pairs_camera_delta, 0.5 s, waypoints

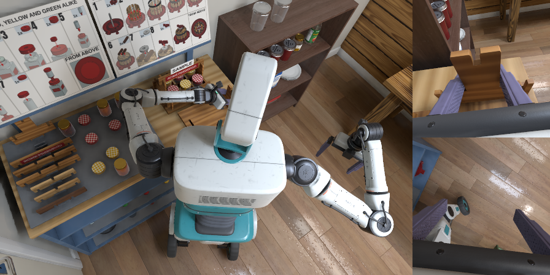R 538 103 1184, -8 47 88, 84 50 -20, 128. L 134 -207 1431, 65 -10 75, 54 75 -37, 58. Base. Camera 2054, 8 -48 -88

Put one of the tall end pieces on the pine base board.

R: position x=+0 y=-1 z=+1 rotation rx=-0.1 ry=+0.0 rz=+0.0 | L: position x=-2 y=+10 z=+16 rotation rx=-0.4 ry=-0.2 rz=+0.1 grip=-10 | base forward=+0 left=+0 turn_left=+0.0
